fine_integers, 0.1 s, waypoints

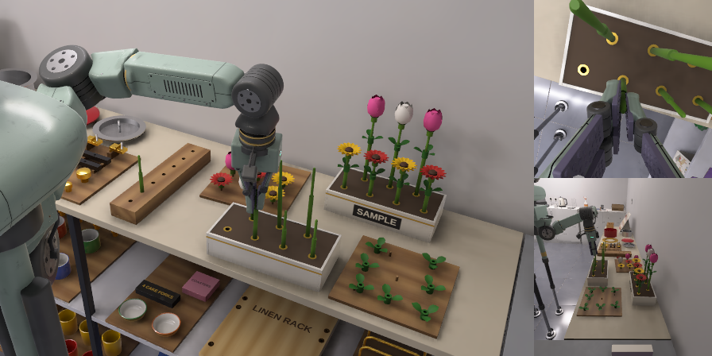R 588 -246 152, 12 3 -99, 20 -98 0, 4. Base. Camera -257 -557 799, 79 27 -55, 35 -94 4
58762,-24552,15220,-31034,-3108,-1976,374,0,0,0

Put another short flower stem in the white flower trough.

58663,-24500,13348,-31015,-3108,-2196,1,0,0,0
